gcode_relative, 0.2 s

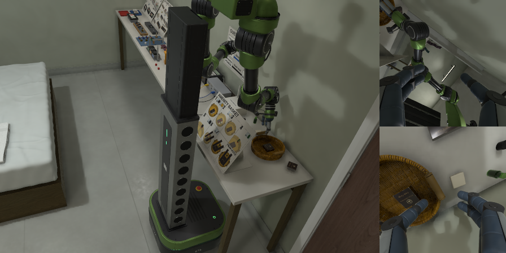R 473 -21 98, 13 8 -99, 39 91 12, 57, tips 0 -38 146, 12 36 147, -12 36 146. L 441 246 479, 4 -100 -1, 49 1 87, 69, tips 0 43 145, 12 -43 147, -12 -43 147. Base. Camera -612 -1136 1208, 35 70 -62, 92 -38 8

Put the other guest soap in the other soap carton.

T1 G91 G1 X1.6 Y7.4 Z0.8 A-2.0 B0.4 C15.2 S56.9
T2 G91 G1 X0.0 Y0.0 Z0.0 A0.0 B0.0 C0.0 S69.8
